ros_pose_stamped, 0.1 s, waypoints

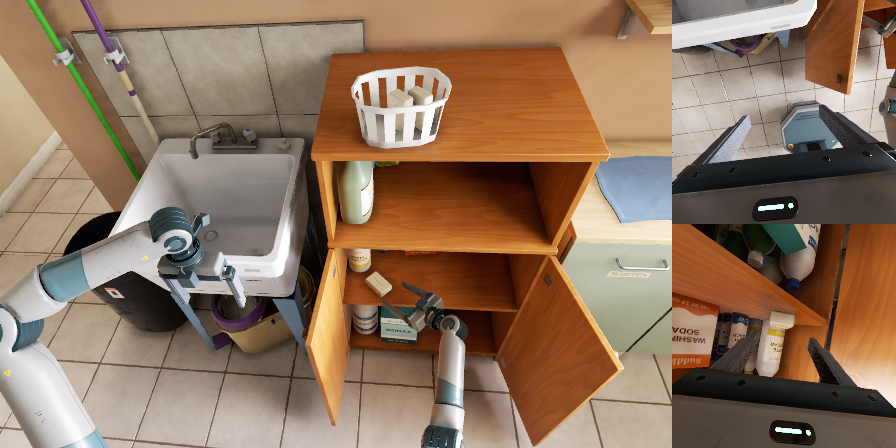R 825 -253 65, 64 69 -35, -74 67 -3, 92. L 514 177 530, 0 0 -100, 0 -100 0, 128. Camera 43 -238 1385, 63 13 -76, 10 -99 -9
right_pose: {position: {x: 0.8247, y: -0.2533, z: 0.0646}, orientation: {x: -0.343, y: 0.746, z: 0.219, w: 0.527}}
right_gripper: {position: 0.0923}
left_pose: {position: {x: 0.5142, y: 0.1774, z: 0.5304}, orientation: {x: -1.000, y: 0.000, z: 0.000, w: 0.001}}
left_gripper: {position: 0.1280}

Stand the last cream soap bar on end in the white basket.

right_pose: {position: {x: 0.8447, y: -0.2371, z: 0.0455}, orientation: {x: -0.319, y: 0.751, z: 0.227, w: 0.532}}
left_pose: {position: {x: 0.5142, y: 0.1767, z: 0.5311}, orientation: {x: -1.000, y: 0.000, z: 0.000, w: 0.000}}
